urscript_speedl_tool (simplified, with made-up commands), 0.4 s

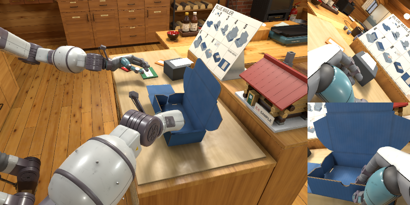R 34 531 630, -16 72 67, 97 0 23, 0, tips 21 49 152, 29 66 154, 6 66 153. L -57 514 1044, 88 26 -40, -40 -7 -91, 44, tips 21 -26 153, 30 -90 154, 6 -90 154. Base. Camera 1388, 0 57 82, 100 1 0

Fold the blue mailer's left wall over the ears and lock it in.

right: speedl(in_tool([0.058, -0.040, 0.063, -0.14, 0.07, 0.14]), a=5)
right: rq_move(255)
right: set_thumb([0.000, 0.000, 0.000])
right: set_index([0.000, 0.000, 0.000])
right: set_middle([0.000, 0.000, 0.000])
left: speedl(in_tool([-0.006, 0.000, 0.004, 0.00, 0.00, 0.00]), a=5)
left: rq_move(161)
left: set_thumb([0.000, 0.000, 0.000])
left: set_index([0.000, 0.000, 0.000])
left: set_middle([0.000, 0.000, 0.000])
set_base([0.000, 0.000, 0.000])
